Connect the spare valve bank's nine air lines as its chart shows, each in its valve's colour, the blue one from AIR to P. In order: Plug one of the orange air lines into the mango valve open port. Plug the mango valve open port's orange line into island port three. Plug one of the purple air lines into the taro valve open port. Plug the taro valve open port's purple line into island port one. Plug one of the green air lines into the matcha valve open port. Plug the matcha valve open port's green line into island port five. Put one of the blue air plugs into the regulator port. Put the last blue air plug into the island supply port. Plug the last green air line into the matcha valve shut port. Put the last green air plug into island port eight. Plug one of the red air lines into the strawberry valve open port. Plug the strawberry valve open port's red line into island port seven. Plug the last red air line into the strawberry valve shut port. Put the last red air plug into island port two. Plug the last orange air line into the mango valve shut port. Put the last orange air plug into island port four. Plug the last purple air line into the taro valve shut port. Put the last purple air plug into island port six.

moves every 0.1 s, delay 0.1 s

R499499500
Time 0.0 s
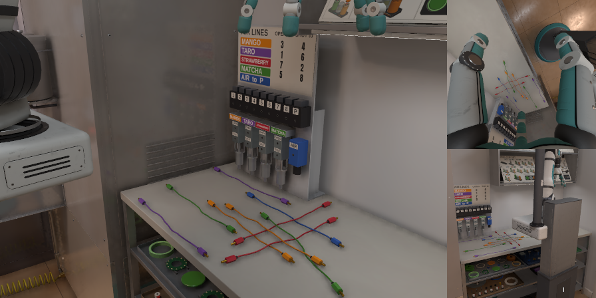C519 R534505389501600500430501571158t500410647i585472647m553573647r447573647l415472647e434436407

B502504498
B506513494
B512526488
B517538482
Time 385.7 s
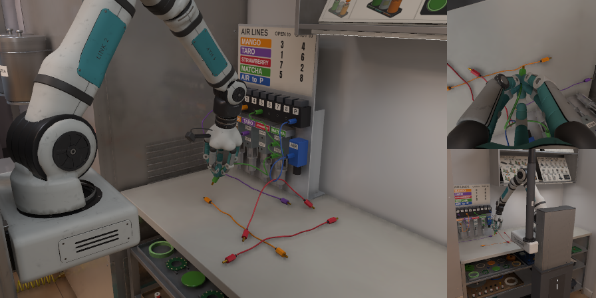C519 R502609523490598519558490581005t500488648i510496647m506507646r494509648l491496647e460480451

R505484502507517497500
R505484502507516497500
R506485502507516497500
R505484503508517498500
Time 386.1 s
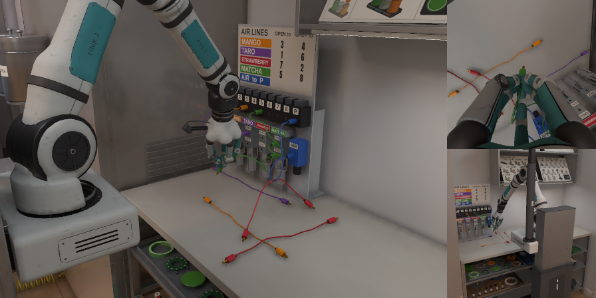C519 R504603525501595531575479562005t500488648i510496647m506507646r494509648l491496647e455476445

R505484503508517499500
R505484502508516499500
R505484502509516499500
R505483503509516500500
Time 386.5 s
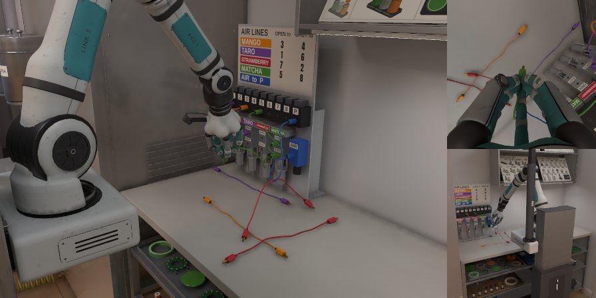C519 R507596527512591540588472538005t500488648i510496647m506507646r494509648l491496647e451473441

R505484503509516500500
R505483503510516500500
R505484502510515501500
R505484502510515501500
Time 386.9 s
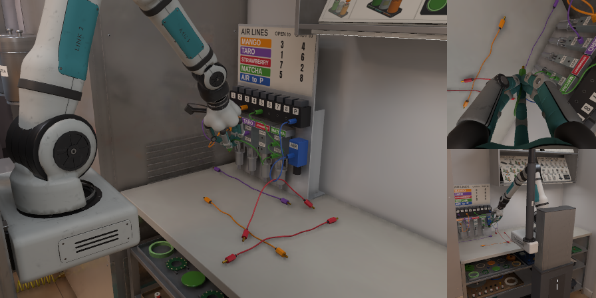C519 R509589529523585548594468511005t500488648i510496647m506507646r494509648l491496647e447471436

R505485502511515499500
R505486502511514497500
R504488502511512495500
R503489503512512493500
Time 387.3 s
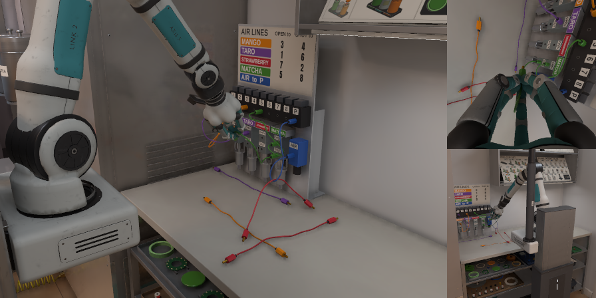C519 R512582531535576555593468485005t500488648i510496647m506507646r494509648l491496647e444470433

R505489503512513495500
R506490503512513499500
R508491503513513501500
R508492504513513503500
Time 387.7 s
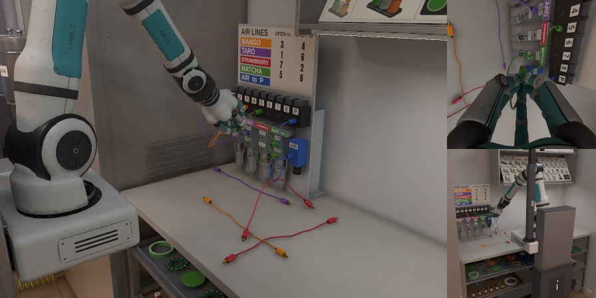C519 R515578533550563559586467462005t500488648i510496647m505507646r494508647l492496647e442469433

R508493506513513504500
R509495506513513504500
R510497506512512503500
R511499507512512503500
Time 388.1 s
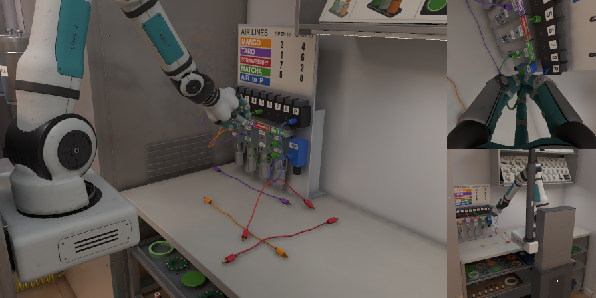C519 R519575536559555560578482440005t500488648i510496647m505507646r494508647l492496647e444470436

R512501508513513504500
R512503508513512504500
R513504508513512503500
R513505508514512502500
